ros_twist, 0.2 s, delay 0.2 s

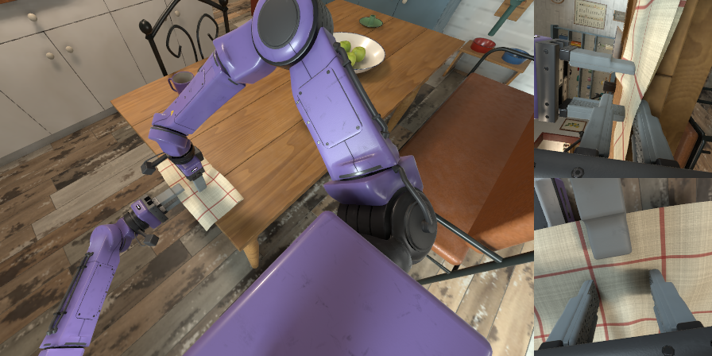R 510 -136 773, 0 0 -100, 100 0 0, 55. L 511 -81 770, 0 -100 0, 0 0 -100, 24. Camera 100 -48 1335, 39 -38 -84, -69 -72 0

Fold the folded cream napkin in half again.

right_twist: {linear: {x: 0.000, y: 0.000, z: 0.010}, angular: {x: 0.00, y: 0.00, z: 0.00}}
right_gripper: {position: 0.055}
left_twist: {linear: {x: -0.002, y: -0.001, z: 0.006}, angular: {x: -0.03, y: 0.03, z: 0.00}}
left_gripper: {position: 0.000}
